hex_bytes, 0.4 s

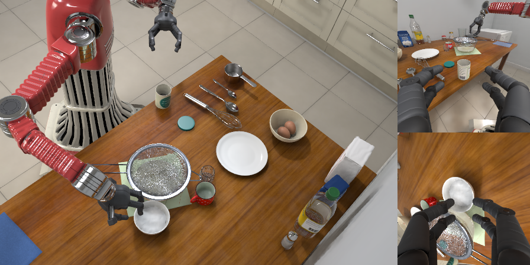R -81 1226 538, 44 89 7, -88 45 -14, 33, tips 18 -25 147, 18 25 146, -18 25 147, -18 -25 147. L -11 1206 1244, 3 24 -97, -100 0 -3, 78, tips 18 47 146, 18 -47 147, -18 -47 146, -18 47 147. Camera 2120, 9 82 56, 99 -10 0

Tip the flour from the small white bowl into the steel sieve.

8038F7A43800800800BB580080080080080080080080080080080080080080080080080080060D800800800800800800800800800800800800
